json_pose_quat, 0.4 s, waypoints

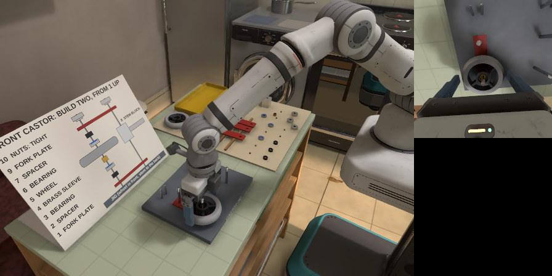R 412 559 855, 0 0 -100, 10 -100 0, 110. Camera 87 975 1453, 48 -65 -59, -81 -59 -1
{"arm": {"position": [0.412, 0.559, 0.855], "rotation": [0.000, -0.999, -0.050, 0.001], "gripper": 0.110}}

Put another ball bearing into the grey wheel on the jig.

{"arm": {"position": [0.417, 0.537, 0.905], "rotation": [0.000, -0.999, -0.044, -0.002]}}
